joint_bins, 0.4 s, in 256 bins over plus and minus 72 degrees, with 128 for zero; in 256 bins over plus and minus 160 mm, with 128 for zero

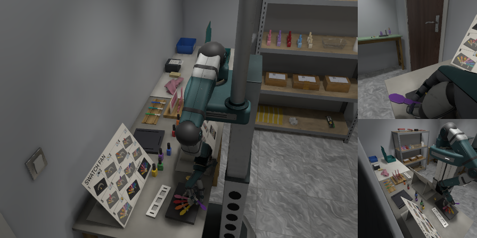R joints -82 115 108 -99 56, 59 263 75, -43 52 -74, 75 66 2, 0, tips 15 37 124, 16 58 125, 7 44 63. Torso joints 993. Base. Camera -74 1110 1193, 20 -77 -60, -97 -23 -3

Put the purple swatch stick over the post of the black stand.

128 128 128 128 128 0 128 128 128 128 128 128 128 128 128 128 128 128 128
